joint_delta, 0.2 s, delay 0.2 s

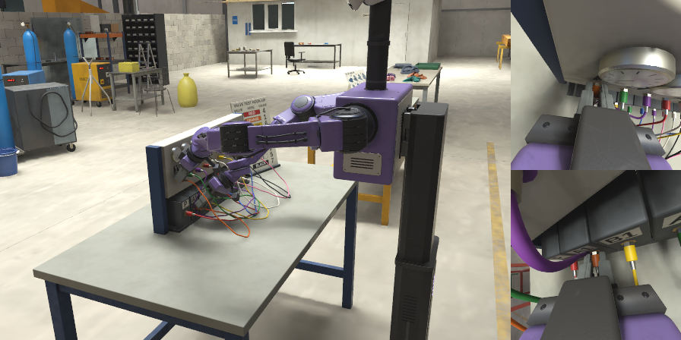R joints 85 5 49 60 39 18 -65, 680 20 70, 63 38 -68, 1 -88 -48, 15. L joints 87 26 78 74 45 53 -124, 712 90 200, 64 -15 -75, 0 -98 20, 15. Torso joints 840. Base. Camera -213 1411 729, 41 -86 -30, -91 -42 -2

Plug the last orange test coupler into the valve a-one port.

R494515522521441529522486 L503512497523489504513486 B500500500
